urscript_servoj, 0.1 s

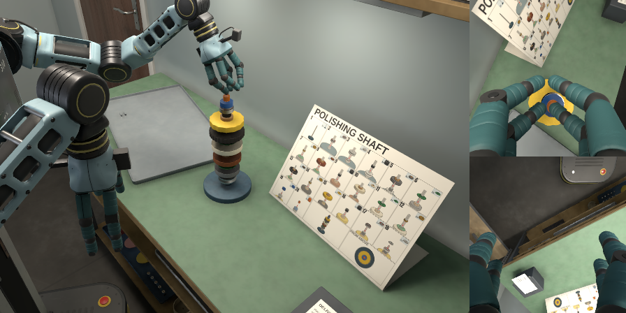R joints 49 82 -22 127 -77 115 135, 339 -333 352, 0 0 -100, 0 100 0, 112, tips 19 -66 131, 19 66 131, -19 66 131, -19 -66 131. L joints 65 10 -28 76 45 -100 84, 631 82 350, 38 -33 -86, -65 -76 0, 2, tips 19 8 131, 19 -11 131, -19 -9 131, -19 10 131. Torso joints 743. Base. Camera 453 -816 812, 16 78 -60, 98 -20 0
servoj([0.8612, 1.4319, -0.3836, 2.2251, -1.3382, 2.0052, 2.3600]) # right
rq_move(0) # right
set_thumb([0.019, -0.066, 0.131]) # right
set_index([0.019, 0.066, 0.131]) # right
set_middle([-0.019, 0.066, 0.131]) # right
set_ring([-0.019, -0.066, 0.131]) # right
servoj([1.1409, 0.1832, -0.4935, 1.3346, 0.7856, -1.7505, 1.4596]) # left
rq_move(249) # left
set_thumb([0.019, 0.008, 0.131]) # left
set_index([0.019, -0.011, 0.131]) # left
set_middle([-0.019, -0.009, 0.131]) # left
set_ring([-0.019, 0.010, 0.131]) # left
set_torso([0.743])
set_base([0.000, 0.000, 0.0000])

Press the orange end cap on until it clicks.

servoj([0.8634, 1.4250, -0.3858, 2.2227, -1.3421, 2.0097, 2.3616]) # right
servoj([1.1247, 0.1871, -0.4954, 1.3403, 0.7824, -1.7398, 1.4562]) # left
rq_move(255) # left
set_thumb([0.019, 0.004, 0.131]) # left
set_index([0.019, -0.007, 0.131]) # left
set_middle([-0.019, -0.004, 0.131]) # left
set_ring([-0.019, 0.005, 0.131]) # left
set_base([0.000, 0.000, -0.0001])
